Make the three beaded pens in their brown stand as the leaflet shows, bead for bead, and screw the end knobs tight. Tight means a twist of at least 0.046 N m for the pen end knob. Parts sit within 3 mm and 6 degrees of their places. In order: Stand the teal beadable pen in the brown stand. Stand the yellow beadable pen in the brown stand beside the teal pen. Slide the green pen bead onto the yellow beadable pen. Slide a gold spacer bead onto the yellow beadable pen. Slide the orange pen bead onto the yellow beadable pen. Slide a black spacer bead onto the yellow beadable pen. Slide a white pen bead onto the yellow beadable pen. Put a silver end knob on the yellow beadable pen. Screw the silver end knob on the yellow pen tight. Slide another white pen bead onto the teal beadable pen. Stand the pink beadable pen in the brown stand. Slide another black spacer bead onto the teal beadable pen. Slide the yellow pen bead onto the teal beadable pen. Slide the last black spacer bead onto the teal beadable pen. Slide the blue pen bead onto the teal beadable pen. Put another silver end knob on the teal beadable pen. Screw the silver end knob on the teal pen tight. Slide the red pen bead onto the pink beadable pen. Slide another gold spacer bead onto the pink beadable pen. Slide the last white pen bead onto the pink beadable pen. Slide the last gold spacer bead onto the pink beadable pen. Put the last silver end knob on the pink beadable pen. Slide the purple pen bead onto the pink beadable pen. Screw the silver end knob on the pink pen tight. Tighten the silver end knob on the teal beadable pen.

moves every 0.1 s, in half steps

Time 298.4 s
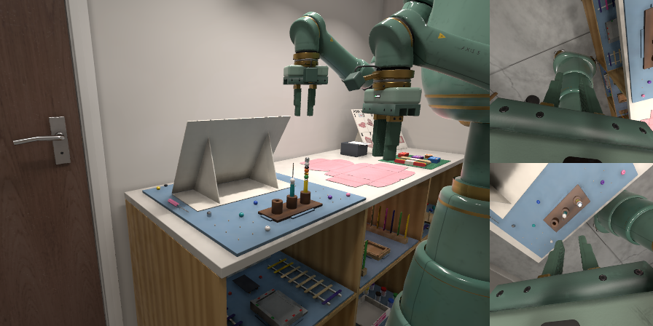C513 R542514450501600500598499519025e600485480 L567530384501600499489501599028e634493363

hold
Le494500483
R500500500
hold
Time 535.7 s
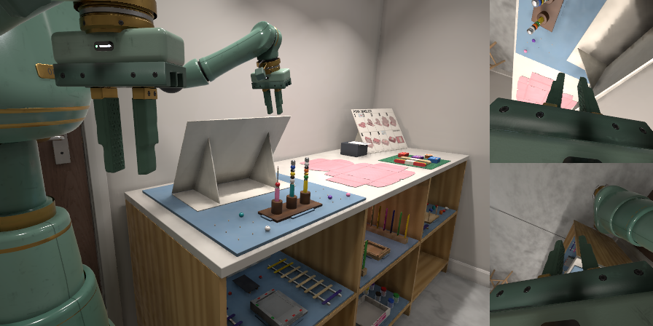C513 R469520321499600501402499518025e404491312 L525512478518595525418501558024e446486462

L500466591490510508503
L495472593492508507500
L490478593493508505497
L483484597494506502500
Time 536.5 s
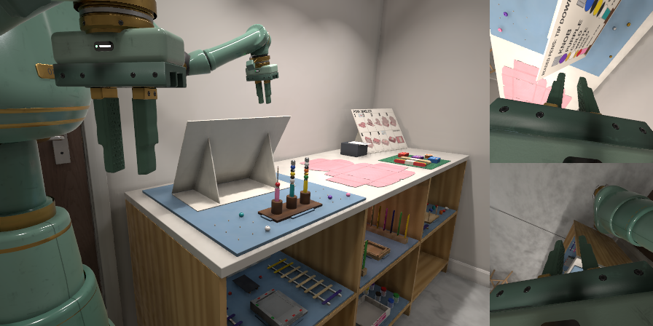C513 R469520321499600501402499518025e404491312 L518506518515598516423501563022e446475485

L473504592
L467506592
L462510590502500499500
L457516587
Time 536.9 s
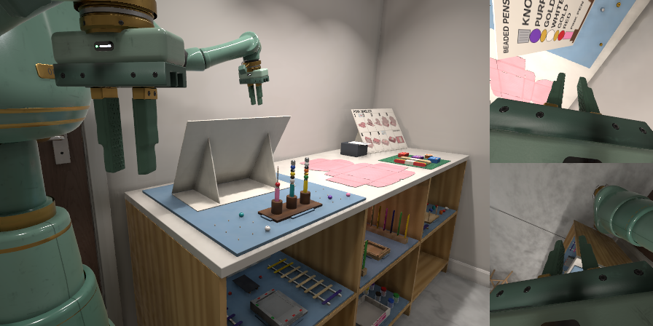C513 R469520321499600501402499518025e404491312 L511508538515598516423501563022e441469495

L456520586
L462520577
L468518564
L476514545
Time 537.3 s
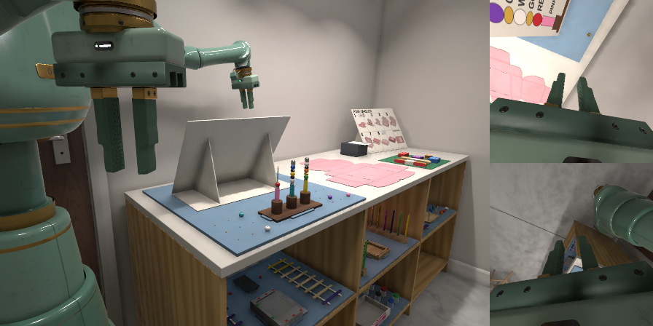C513 R469520321499600501402499518025e404491312 L503513553515598516423501563022e437464502

L482506528
L491502512
L497500503
hold
hold
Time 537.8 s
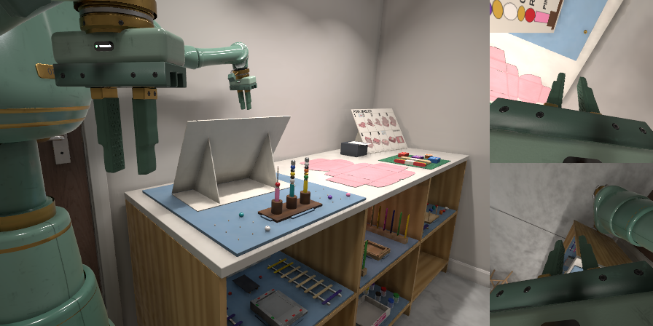C513 R469520321499600501402499518025e404491312 L502513556515597516423501563022e436463503

R498502501 L500502500
R498510501e498512501 L498510501e502510499
R500522500e501524497 L498522501e499520503
R500536500e501536496 L500534500e496532506
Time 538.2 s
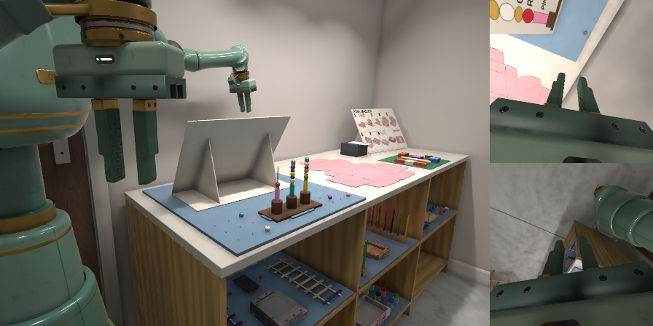C513 R469524321499600501402499518025e403494313 L502517556515598516423501563022e436465503

R500544500e500542500 L500542500e496536508
R500552500e497548510 L500552500e496538506
R500548500e499546503 L500548500e498538505
R499542498e500542494 L500540500e498538505
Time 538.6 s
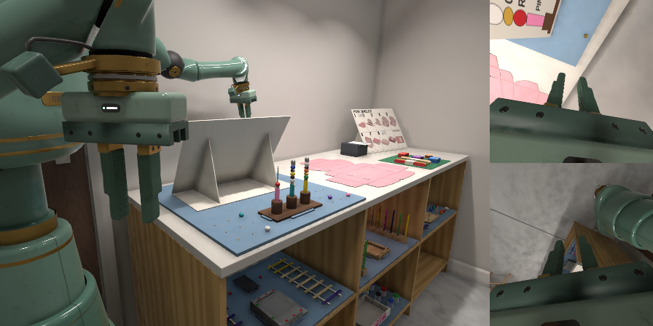C513 R469534321499600501402499518025e403504313 L502527556515598516423501563022e435473505

R499540498e501542491 L500538500500500500500e497538503
R499540498e502542493 L500540500e497540503
R500542500e502544493 L497542499e497542503
R500542500e502542493 L500542500e497540503
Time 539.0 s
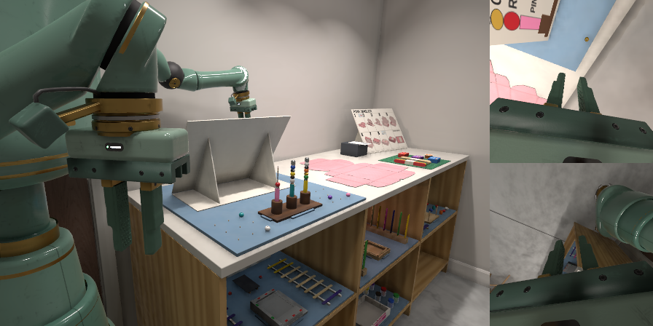C513 R469542321499600500402499518025e403513312 L502535556515598517423501563022e435482505

R498544501e502542493 L500544500e499540503
R498538501e502540489 L500538500e497538503
R500538500e504540488 L497536499e497538503
R499540498e501540491 L498540501e497538503
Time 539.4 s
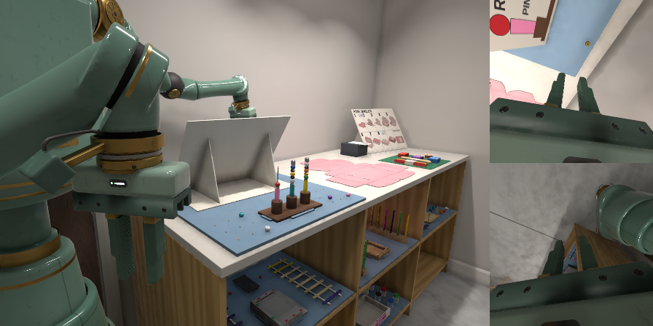C513 R469552321499600500402499518025e404522310 L502545556514598517423501563022e434490506

R500540500e501542491 L500540500e498538505
R498540501e503542490 L500540500e498538505
R500538500e504540488 L500538500e496538506
R499538498e503540484 L499538498e496538506
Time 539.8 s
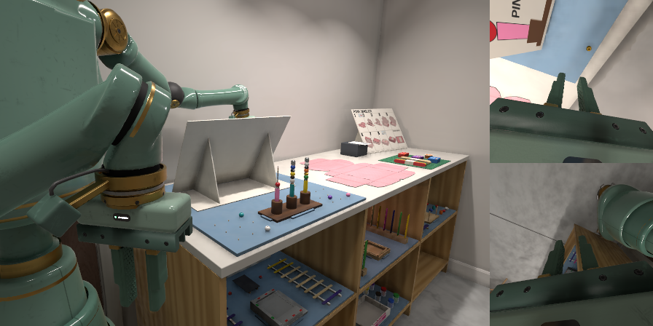C513 R469561321499600500402499518025e404531308 L502554556515598517423501563022e433499507

R499532498e507538478 L499532498e494534506
R498522501e508528476 L498520501e494526508
R500508500 L498508501
L500500500
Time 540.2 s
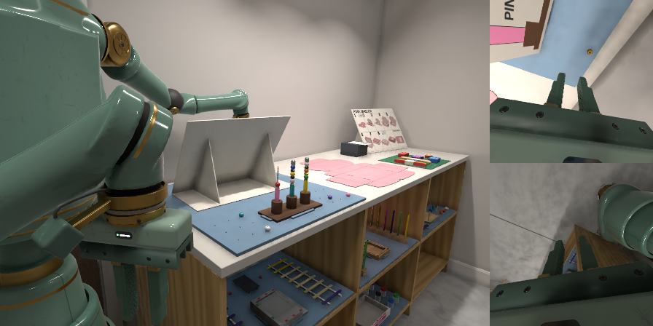C513 R469565321499600500402499518025e405536303 L502558556515598517423501563022e432504509

hold
hold
hold
hold
Le504510494
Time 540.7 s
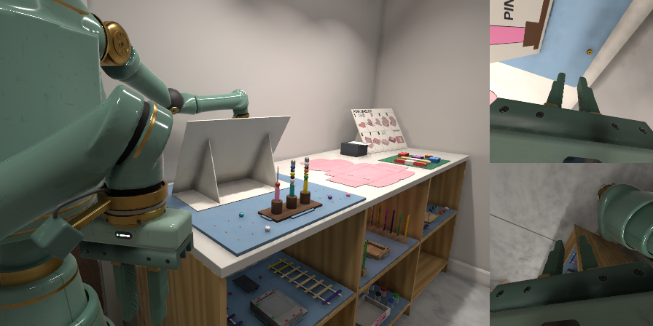C513 R469565321499600500402499518025e405536304 L502558556515598517423501563022e433504508

Le512526481
Le522532471
Le525530468
Le521522476
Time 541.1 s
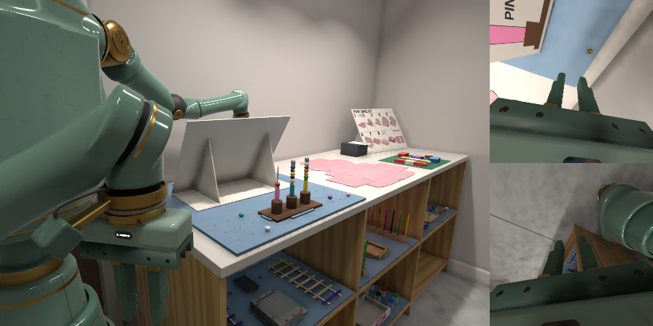C513 R469565321499600500402499518025e405536304 L502558556515598516423501563022e437510503

hold
hold
hold
L496506501
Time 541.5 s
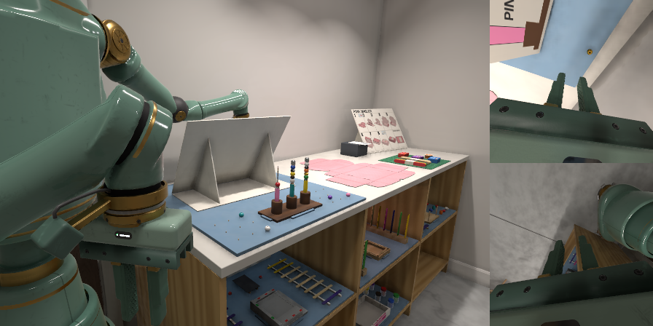C513 R469565321499600500402499518025e405536303 L502558556515598516423501563022e438511502

L493514505
L486526507
L482536509
L479546512
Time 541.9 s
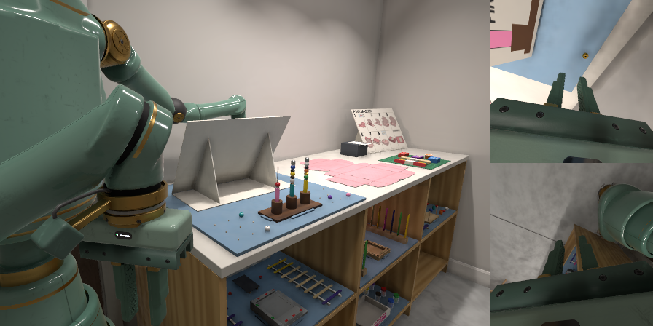C513 R469565321499600501402499518025e405537303 L499565558515598516422501563022e436512502

L477550512
L479548512
L481542511
L488534508
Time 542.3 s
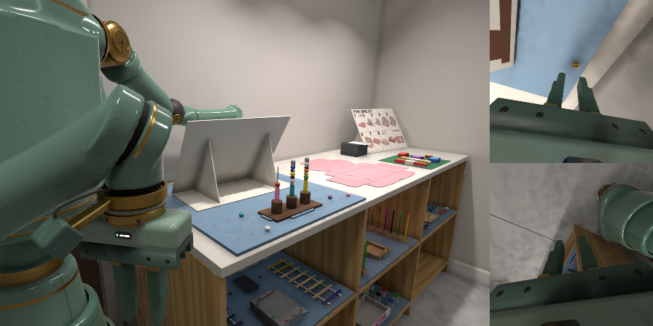C513 R469565321499600501402499518025e405537303 L495575560514598516422501563022e434513502

L491526505
L495518504
L498514501
L500508500
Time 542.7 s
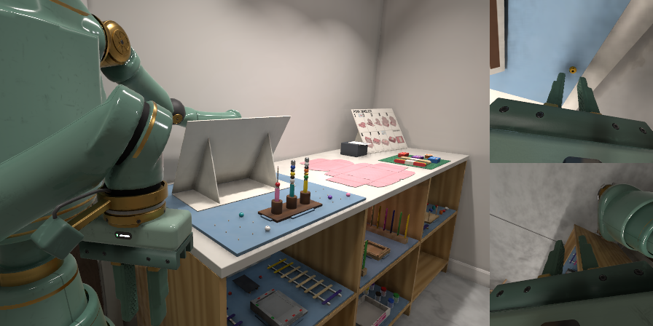C513 R469565321499600501402499518025e405537303 L494579561515598516423501563022e435513502

L500504500
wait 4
L499500498
hold
hold
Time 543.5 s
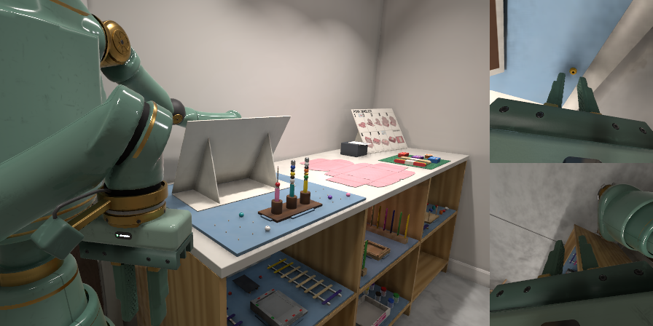C513 R469565321499600501402499518025e405537303 L494579561515598517423501563022e435513502

hold
L498506501
L497514499
L497516499
